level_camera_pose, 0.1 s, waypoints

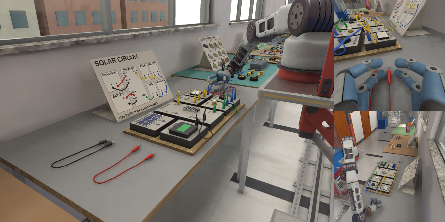R 271 408 1404, -69 41 -59, -65 0 76, 22, tips 18 -20 130, 18 18 128, -18 19 147, -18 -18 147. Base. Camera 451, 0 37 93, 100 1 0
R568602601431541441435500576022t500500500i500500500m500500500r500500500 B500500500

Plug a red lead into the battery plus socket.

R568605602430541441436500577022t500499500i500499500 B500501500
